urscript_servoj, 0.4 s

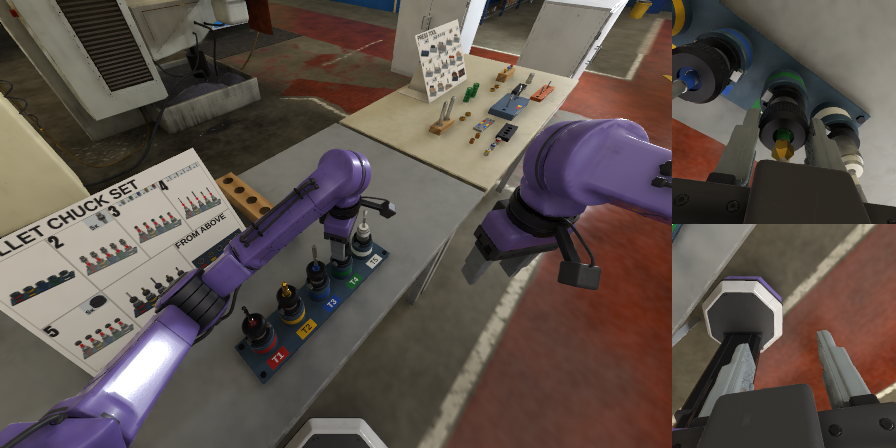R joints 154 68 50 131 -24 -113 81, 356 -248 1103, 1 0 -100, 19 -98 0, 59. L joints 60 3 129 85 -55 -164 -153, 499 -14 976, 0 0 -100, 95 -31 0, 43. Torso joints 760. Base. Head 0 49. Camera 128 -1 1473, 66 0 -75, 0 -100 0
servoj([2.6850, 1.1923, 0.8681, 2.2853, -0.4254, -1.9753, 1.4219]) # right
rq_move(94) # right
servoj([1.0406, 0.0597, 2.2443, 1.4831, -0.9537, -2.8538, -2.6764]) # left
rq_move(138) # left
set_torso([0.760])
set_base([0.000, 0.000, 0.0000])
set_head([-0.0012, 0.8493])

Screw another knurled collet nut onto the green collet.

servoj([1.0413, 0.0609, 2.2433, 1.4831, -0.9517, -2.8545, -2.6772]) # left
rq_move(87) # left
set_base([0.000, 0.000, -0.0003])
